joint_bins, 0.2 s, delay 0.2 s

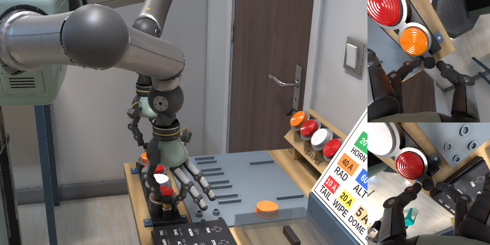R joints 118 61 -131 134 -69 -2 -168, 375 -296 77, 0 0 -100, 83 -55 0, 29, tips 0 -24 145, 23 102 129, 0 23 147, -23 102 129. L joints 103 9 -109 124 -69 1 169, 343 6 76, 0 0 -100, -82 57 0, 29, tips 0 24 145, 23 -101 131, 0 -23 147, -23 -101 131. Torso joints 761. Base. Camera 305 -1280 646, 10 92 -37, 99 -11 1

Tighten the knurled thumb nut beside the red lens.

128 128 128 128 128 128 132 44 128 132 128 128 128 128 128 125 128 128 128 128 128 128 128 128 128 129 125 46 128 125 128 128 128 128 128 131 128 128 128 128 128 128 128 128
